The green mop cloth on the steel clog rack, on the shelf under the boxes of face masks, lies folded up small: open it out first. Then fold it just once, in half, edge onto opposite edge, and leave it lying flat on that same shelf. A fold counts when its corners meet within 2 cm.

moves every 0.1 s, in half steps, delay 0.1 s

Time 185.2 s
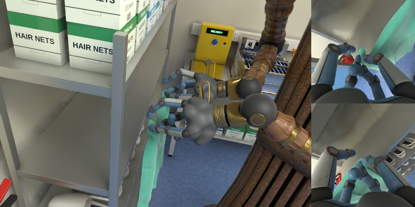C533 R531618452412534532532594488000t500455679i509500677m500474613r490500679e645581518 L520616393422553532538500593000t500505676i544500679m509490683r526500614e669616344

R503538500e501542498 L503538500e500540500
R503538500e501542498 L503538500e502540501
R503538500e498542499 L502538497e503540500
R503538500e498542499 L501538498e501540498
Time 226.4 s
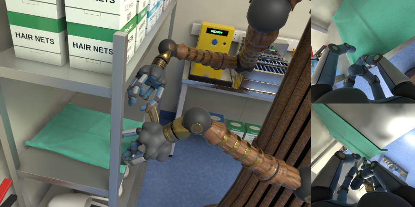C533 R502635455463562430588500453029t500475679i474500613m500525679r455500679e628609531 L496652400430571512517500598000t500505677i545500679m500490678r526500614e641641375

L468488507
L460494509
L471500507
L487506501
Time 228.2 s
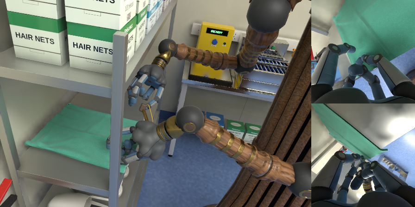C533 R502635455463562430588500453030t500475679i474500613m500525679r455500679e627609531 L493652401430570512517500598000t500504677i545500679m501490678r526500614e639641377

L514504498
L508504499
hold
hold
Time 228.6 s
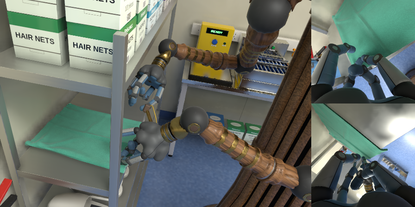C533 R502635455463562430588500453030t500475679i474500613m500525679r455500679e627609531 L495652400430570512517500599000t500504676i545500679m501490678r526500614e640641376

L503496500e498496513
L502486501
L491482506498500496500
L482486512497500493500
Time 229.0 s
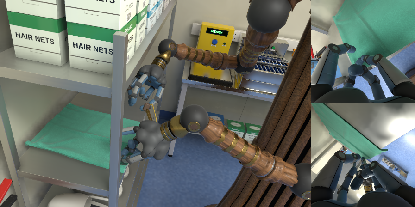C533 R502635455463562430588500453030t500475679i474500613m500525679r455500679e628609531 L494651401431571512517500598000t500504676i545500679m500490678r526500614e638640379

L478492514499500494500
L481494509499500494500
L492496504
hold
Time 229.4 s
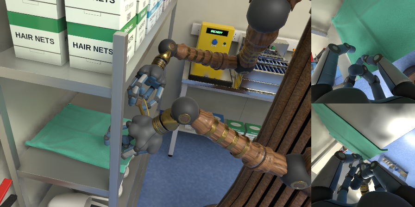C533 R502636455463562430588500453030t500475679i474500613m500525679r455500679e628609531 L490650403434574512518500598000t500504676i545500679m500490678r526500614e632637384

L503498500
hold
Lt500503498m500492501
Lt500511500
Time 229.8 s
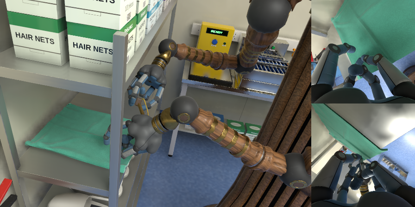C533 R502635455463562430588500453030t500475679i474500613m500525679r455500679e628609530 L490650403434574512518500598000t500504676i545500679m500490678r526500614e632637384

Lm500492501
Lt500512500m500492501
Lt500515502m500492500
Lt500517503m500492500
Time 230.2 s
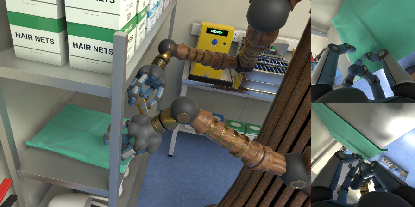C533 R502635455463562430588500453030t500475679i474500613m500525679r455500679e628609531 L490650403434574512518500598016t500517676i545500679m500481679r526500614e632637384

Lm500492500
Lm500491500
Lm500493500
hold
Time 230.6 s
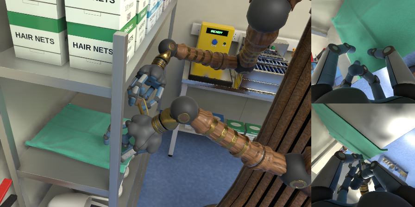C533 R502635455463562430588500453030t500475679i474500613m500525679r455500679e628609531 L490650403434574512518500598042t500532679i545500679m500470678r526500614e632637384

hold
L501502498
L500506500
L500508500
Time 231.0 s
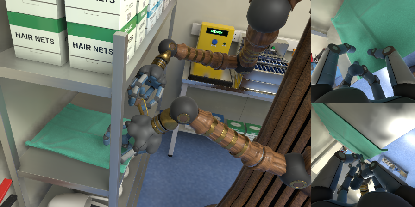C533 R502635455463562430588500453030t500475679i474500613m500525679r455500679e628609531 L489651403434574512518500598044t500532679i545500679m500468679r526500614e632637384

L500508500
L500506500
L500504500
hold
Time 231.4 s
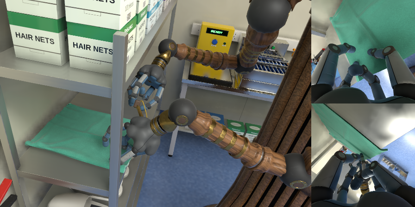C533 R502635455463562430588500453030t500475679i474500613m500525679r455500679e628609531 L489652404434574512518500598044t500532679i545500679m500468679r526500614e632637384

Lt500501500
hold
Lt500501499
Lm500499501
Lm499498501
L504502498t500500501m499497502
L509502497t500499501m498496502
L515502496t500498502m497496502
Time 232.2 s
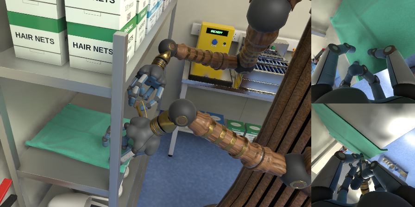C533 R502635455463562430588500453030t500475679i474500613m500525679r455500679e628609531 L489652404434574512518500598044t500532678i545500679m501468679r526500614e633637383

L521502495t500498501m496496501
L525502496
L525502496
L525502496
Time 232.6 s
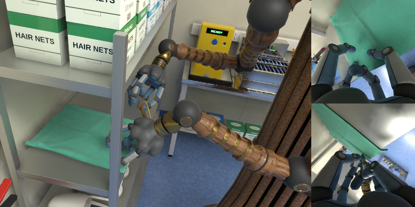C533 R502635455463562430588500453030t500475679i474500613m500525679r455500679e628609531 L493652403434574512518500598045t500529679i545500679m501465680r526500614e636639381

L521504495t500505500m499505498
L515504496t500507499m498508497
Lt500508499m498510496
L506502499t500507499m498508497
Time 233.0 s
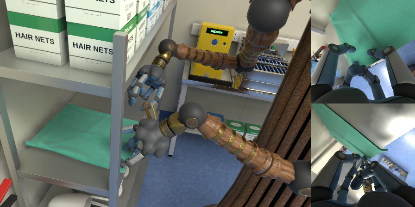C533 R502635455463562430588500453030t500475679i474500613m500525679r455500679e628609531 L496652402434574512518500598044t500533678i545500679m500470678r526500614e638640379

Lt500503500m498504499
Lt500497501m500497501
L503498500t500491502m501491504
L502490497t500490503m502484505
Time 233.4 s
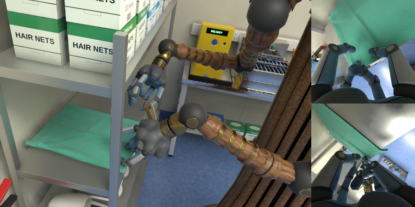C533 R502635455463562430588500453030t500475679i474500613m500525679r455500679e628609531 L496652402434574512518500598042t500535678i545500679m499474677r526500614e638640379

L503480492500498500500t500489502m501493503
L502474487500492503500t500497500m500499500
L502476477499486504500t500504499m500504499
L502484472500488503500t500507499m500504499
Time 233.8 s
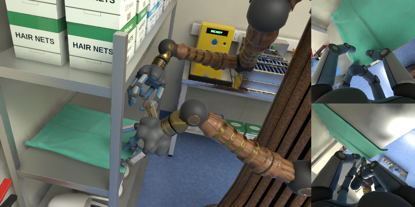C533 R502636455463562430588500453030t500475679i474500613m500525679r455500679e628609531 L496648400433573509514500599041t500525680i545500679m500465680r526500614e638640379

L503492482500494503500t500506500
Lt500503500
hold
L502498497500498500500
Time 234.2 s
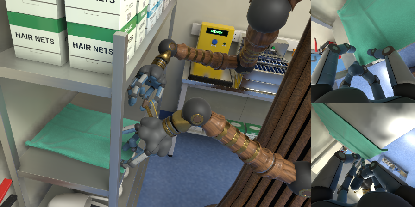C533 R502635455463562430588500453030t500475679i474500613m500525679r455500679e628609531 L496647397431572506509500600045t500532679i545500679m500467679r526500614e638640379

L501494484500494503500
L501492471500490503500
L501494464500488503500
L498496467499488504500
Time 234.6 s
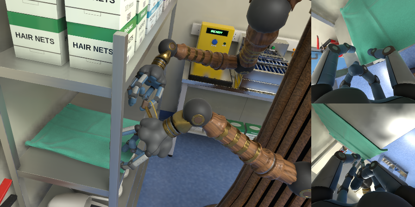C533 R502635455463562430588500453030t500475679i474500613m500525679r455500679e628609531 L496646392430572503504500600045t500532679i545500679m500468679r526500614e639640378

L501498481
hold
hold
Lt500495500m500505500
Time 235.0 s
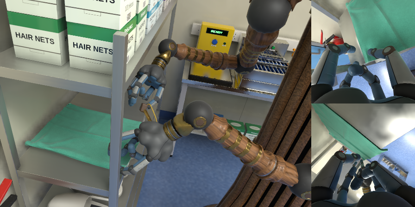C533 R502635455463562430588500453030t500475679i474500613m500525679r455500679e628609531 L496646389429571500500500600045t500532679i545500679m500468679r526500614e639640377

hold
hold
hold
hold
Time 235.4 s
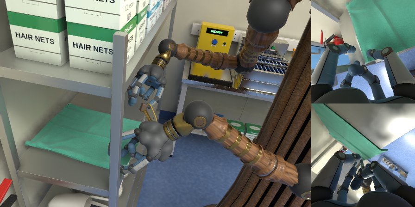C533 R502635455463562430588500453030t500475679i474500613m500525679r455500679e628609531 L496646389429571500500500600035t500527679i545500679m500472679r526500614e639640377

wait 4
L503504500
L502510501500502500500
L500514503
L503516502503502500500
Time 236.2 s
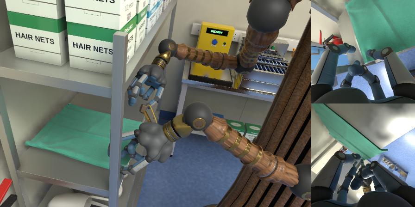C533 R502635455463562430588500453030t500475679i474500613m500525679r455500679e628609531 L495648389429571500501500600035t500527679i545500679m500472679r526500614e640641377

L503518502503504500500
L502518501
L502512501
L503506502500502500500
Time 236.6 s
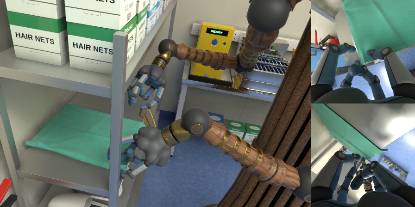C533 R502635455463562430588500453030t500475679i474500613m500525679r455500679e628609531 L495652390429571502502499600035t500527679i545500679m500472679r526500614e641641375

L503502502
Lm499501499
Lt500500499m498501499
Lm497501499
Lt500500499m497500499
Lm497499500
Lt500490501m498505501
Lm499508500
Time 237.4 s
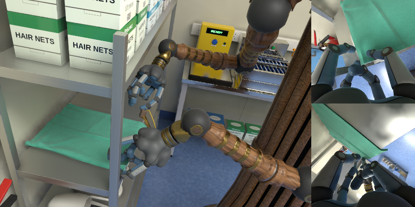C533 R502635455463562430588500453030t500475679i474500613m500525679r455500679e628609531 L495652390430571503503499600033t500527678i545500679m500474678r526500614e641641375

Lt500489501
Lt500488499
Lt500486498m499503500
Lt500485496
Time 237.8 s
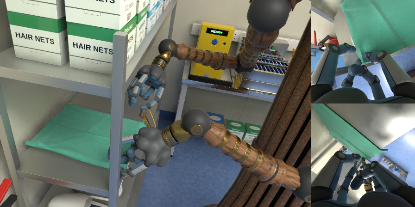C533 R502635455463562430588500453030t500475679i474500613m500525679r455500679e628609531 L495652390429571503503499600012t500512679i545500679m499481678r526500614e641641375

Lt500483493m499502500
Lt500489494
Lt500498497
Lt500502499
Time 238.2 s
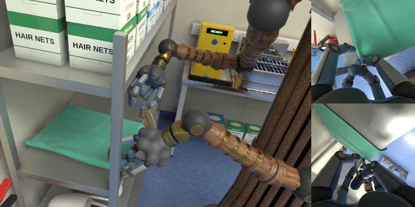C533 R502635455463562430588500453030t500475679i474500613m500525679r455500679e628609531 L495652390430571503503499600000t500500676i545500679m500482678r526500614e641641375

hold
Lt500502500
hold
hold
hold
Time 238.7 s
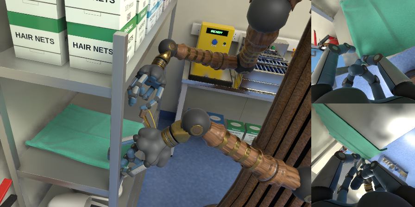C533 R502635455463562430588500453030t500475679i474500613m500525679r455500679e628609531 L495652390430571503503499600001t500503675i545500679m500483678r526500614e641641375

Lt500498498m499508499
hold
hold
hold
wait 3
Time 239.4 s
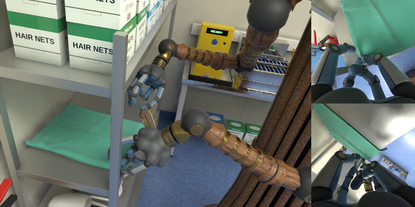C533 R502635455463562430588500453030t500475679i474500613m500525679r455500679e628609531 L495652390430571503503499600000t500504675i545500679m501487679r526500614e641641375

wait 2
L503492500
L503484500
L503472500500500503500m499505498
L504460501499500504500
L506452502498500506500
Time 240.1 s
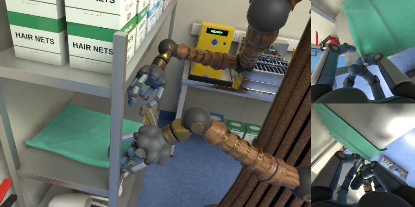C533 R502636455463562430588500453030t500475679i474500613m500525679r455500679e628609531 L495648390429570503503499600000t500504675i545500679m500487679r526500614e640641376

L505452503500500507500
L505462503
L503476502500500503500
L502486501
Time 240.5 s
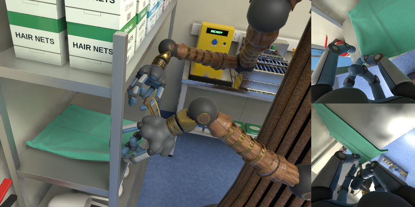C533 R502635455463562430588500453030t500475679i474500613m500525679r455500679e628609531 L496639391426567503503500600000t500504675i545500679m499487679r526500614e639640377

L503494500499500502500
L504498501
hold
hold
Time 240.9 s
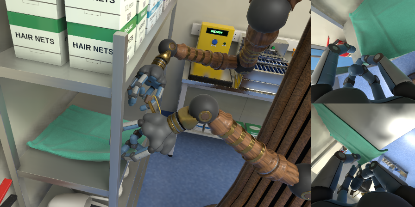C533 R502635455463562430588500453030t500475679i474500613m500525679r455500679e628609531 L496638391426567502503500600000t500504675i545500679m499487679r526500614e639641377

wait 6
L503492500500500503500
L500486500501500508500
L498476503501500516500
L494466505500500522500
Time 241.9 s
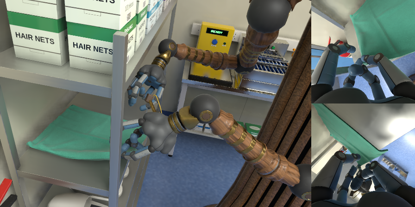C533 R502635455463562430588500453030t500475679i474500613m500525679r455500679e628609531 L495636391423564503503500600000t500504675i545500679m499487679r526500614e641641376

L490460508499500526500
L488456506501500527500
L487454508502502528500
L483454510502502528500
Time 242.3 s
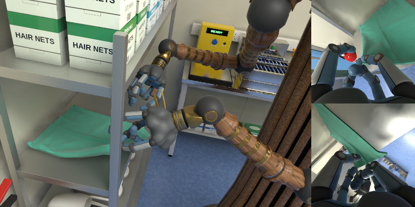C533 R502635455463562430588500453030t500475679i474500613m500525679r455500679e628609531 L492627393412548503503500600000t500503674i545500679m499488679r526500614e644643373

L480454511502502526500
L480456511501504523500
L489474505501502516500
hold
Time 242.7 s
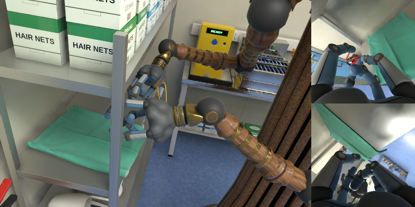C533 R502635455463562430588500453030t500475679i474500613m500525679r455500679e628609531 L487617396406532505506500600000t500503674i545500679m499488679r526500614e644643373

hold
L503498500500500500500
hold
hold
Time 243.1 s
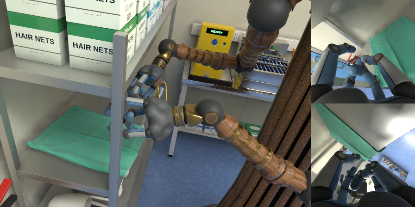C533 R502635455463562430588500453030t500475679i474500613m500525679r455500679e628609531 L487617396405531505505500600000t500503674i545500679m499488679r526500614e644643372

L499490502499500504500
L493482503501502508500
L491480503500502510500
L492480501500502510500
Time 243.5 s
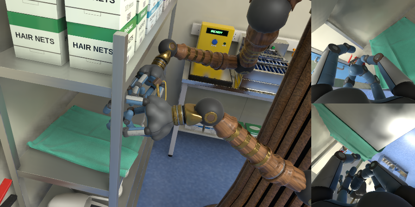C533 R502635455463562430588500453030t500475679i474500613m500525679r455500679e628609531 L485614396404528506506500600000t500503674i545500679m499488679r526500614e643642373

L498486503
L502494501500500503500
hold
hold
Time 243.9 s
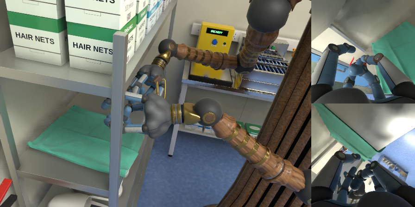C533 R502635455463562430588500453030t500475679i474500613m500525679r455500679e628609531 L484612396403524506507500600000t500503674i545500679m499488679r526500614e643642373

hold
Rt500485500i504500513m500508500r510500500
Ri506500515m500508499
Rt500485500i506500515m500508499
Ri507500515m500508499
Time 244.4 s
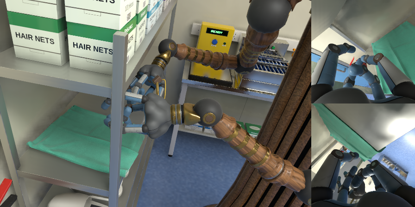C533 R502635455463562430588500453048t500463679i478500624m500530678r463500679e628609531 L484612396403524506507500600000t500503674i545500679m499488679r526500614e643642373

Ri508500514m500510500
Ri509500514m500511501
Ri510500514m500512501
Ri511500513m500513501
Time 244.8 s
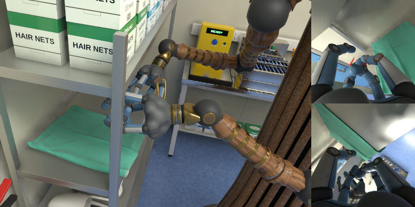C533 R502635455463562430588500453062t500458679i485500639m500539678r465500679e628609531 L484612396403524506507500600000t500503674i545500679m499488679r526500614e643642373

Ri512500513m500512501
Ri512500513
Ri513500512
Ri514500511
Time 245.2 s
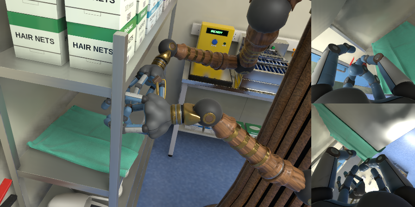C533 R502635455463562430588500453076t500458679i500500657m500554679r465500679e628609531 L484612396403524506507500600000t500503674i545500679m499488679r526500614e643642373

Rt500512500i515500511
Rt500512502i515500510
Rt500518498i516500509
Rt500528486i517500508
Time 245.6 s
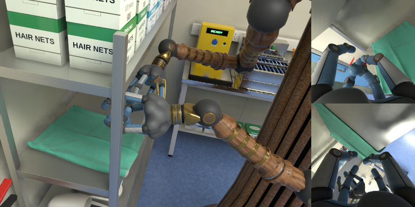C533 R502635455463562430588500453066t500468680i517500670m500554679r465500679e628609531 L484612396403524506507500600000t500503674i545500679m499488679r526500614e643642373

Rt500530482i516500507
Rt500527482i515500505
Rt500521485i514500503
Rt500518486i513500502
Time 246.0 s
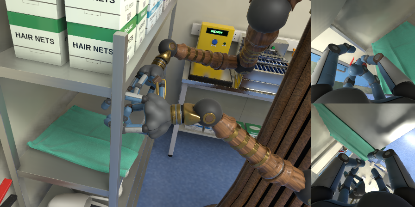C533 R502635455463562430588500453033t500502661i536500677m500554679r465500679e628609531 L484612396403524506507500600000t500503674i545500679m499488679r526500614e643642373

Rt500517485
Rt500517480
Rt500517474
Rt500513481
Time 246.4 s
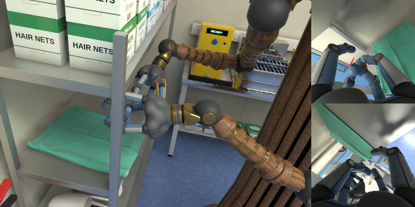C533 R502635455463562430588500453011t500524640i546500679m500554679r465500679e628609531 L484612396403524506507500600000t500503674i545500679m499488679r526500614e643642373

Rt500507487i501500500
R506498499t500502492 L506500499
R514500498499504502500t500501495 L514506498500502500500
R526500494496510502500 L525514496500502497500
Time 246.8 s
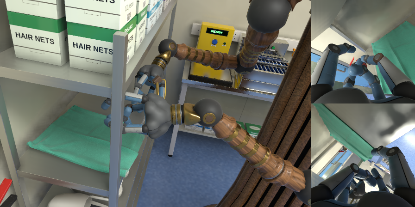C533 R503636455463561431588500453001t500534622i547500679m500554679r465500679e630609530 L485613396403524507507500600000t500503674i545500679m499488679r526500614e644643372

R542500488494516505500e575488477 L543526494499502494500
R554504486491520506500t500500501e598484464 L557536491499504494500
R552510488490524508500e606492440 L566546490499506494500
R541516487490526508500 L567554491500506493500
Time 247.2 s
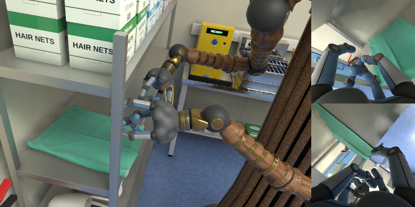C533 R511637452451556433581500441000t500534621i547500679m500554679r465500679e650607520 L494620395404528509509500600000t500503674i545500679m499488679r526500614e654646361

R530526489490526508500 L565558491500504490500
R523536492491524509500 L561562489500504490500
R515546493491524509500 L557566491499504492500
R509550491493524507500 L553568493499506492500
